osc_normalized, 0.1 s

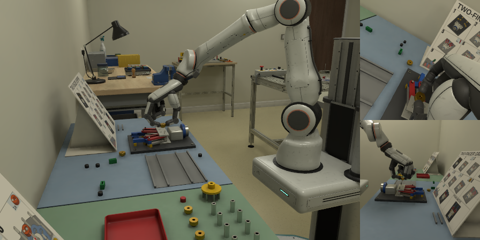R 490 -275 900, 3 15 -99, 99 -11 2, 7, tips 25 46 154, 26 86 156, 9 64 89, -15 60 80, -31 60 72. Base. Camera 765 870 1264, -28 -92 -28, -96 30 -2

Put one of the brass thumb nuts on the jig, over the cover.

[-0.005, -0.003, -0.018, 0.000, 0.000, 0.000, 1.00, 0.000, 0.000, 0.000, 0.000, 0.000, 0.000, 0.000, 0.000, 0.000, 0.000, 0.000, 0.000, 0.000, 0.000, 0.000, 0.000, 0.000, 0.000]
